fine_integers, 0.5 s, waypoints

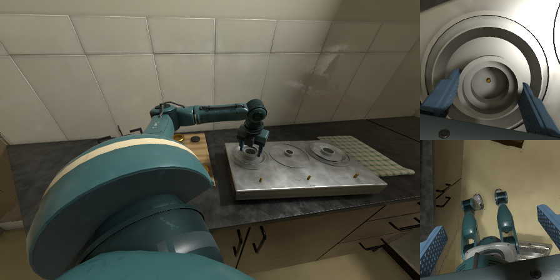R 403 -107 479, 0 0 -100, 0 -100 0, 110. L 466 406 106, 20 11 -97, 48 -87 1, 67. Base. Head 60 34. Camera 73 77 492, 41 72 -56, 87 -50 0
40277,-10733,47915,-31412,19,-6,11000,46646,40638,10637,-29719,-7688,-3465,6716,0,0,0,10508,5992

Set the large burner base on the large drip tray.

40268,-10736,47918,-31410,18,-8,11000,46672,40639,10075,-29716,-7687,-3479,5707,4,-5,3,10504,5992
